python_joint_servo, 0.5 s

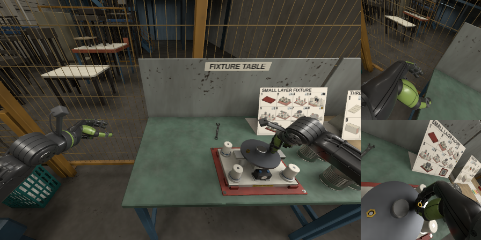R joints 45 67 -39 111 43 -89 66, 490 -409 140, 1 0 -100, 82 -58 1, 6, tips 14 38 124, 23 58 125, 6 59 125, -10 42 56, -22 42 51. L joints 14 63 -4 125 42 -59 100, 517 304 233, 54 -61 -57, -74 -67 1, 63, tips 15 -8 124, 24 -86 126, 6 -86 125, -10 -40 66, -21 -39 59. Torso joints 440. Base. Camera 109 0 584, 80 0 -60, 0 -100 0
right.servo_j([0.778, 1.168, -0.673, 1.929, 0.742, -1.546, 1.155])
right.gripper.move(0.006)
right.move_thumb(0.014, 0.038, 0.124)
right.move_index(0.023, 0.058, 0.125)
right.move_middle(0.006, 0.059, 0.125)
right.move_ring(-0.010, 0.042, 0.056)
right.move_little(-0.022, 0.042, 0.051)
left.servo_j([0.248, 1.099, -0.072, 2.176, 0.738, -1.025, 1.743])
left.gripper.move(0.063)
left.move_thumb(0.015, -0.008, 0.124)
left.move_index(0.024, -0.086, 0.126)
left.move_middle(0.006, -0.086, 0.125)
left.move_ring(-0.010, -0.040, 0.066)
left.move_little(-0.021, -0.039, 0.059)
torso.move(0.440)
base.move(0.000, 0.000, 0.000)

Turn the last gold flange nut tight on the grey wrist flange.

right.servo_j([0.756, 1.184, -0.648, 1.930, 0.767, -1.508, 1.101])
right.gripper.move(0.019)
right.move_thumb(0.014, 0.028, 0.124)
right.move_index(0.024, 0.065, 0.125)
right.move_middle(0.006, 0.066, 0.125)
right.move_ring(-0.009, 0.041, 0.059)
right.move_little(-0.022, 0.042, 0.052)
left.servo_j([0.242, 1.101, -0.067, 2.182, 0.737, -1.026, 1.746])
left.gripper.move(0.064)
left.move_middle(0.006, -0.085, 0.125)
